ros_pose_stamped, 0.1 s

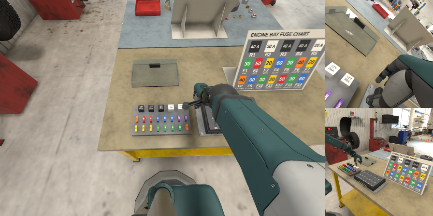R 100 525 121, 1 -1 -100, 10 100 -1, 19, tips 15 23 124, 15 71 125, 6 44 74. Base. Head 88 62. Camera -58 238 613, 2 47 -88, 100 -4 0
pose: {position: {x: 0.0997, y: 0.5251, z: 0.1214}, orientation: {x: 0.048, y: 0.999, z: -0.003, w: 0.003}}
gripper: {position: 0.0194}
thumb: {thumb_x: 0.0150, thumb_y: 0.0230, thumb_z: 0.1242}
index: {index_x: 0.0154, index_y: 0.0711, index_z: 0.1253}
middle: {middle_x: 0.0063, middle_y: 0.0437, middle_z: 0.0743}
base: {forward: 0.0000, left: 0.0000, turn_left: 0.000}
head: {pan: 1.536, tilt: 1.082}

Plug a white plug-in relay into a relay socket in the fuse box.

pose: {position: {x: 0.0499, y: 0.5382, z: 0.1072}, orientation: {x: 0.004, y: 1.000, z: 0.002, w: -0.002}}
gripper: {position: 0.0192}
thumb: {thumb_x: 0.0144, thumb_y: 0.0228, thumb_z: 0.1241}
index: {index_x: 0.0157, index_y: 0.0712, index_z: 0.1249}
middle: {middle_x: 0.0062, middle_y: 0.0438, middle_z: 0.0746}
base: {forward: 0.0001, left: 0.0000, turn_left: 0.000}
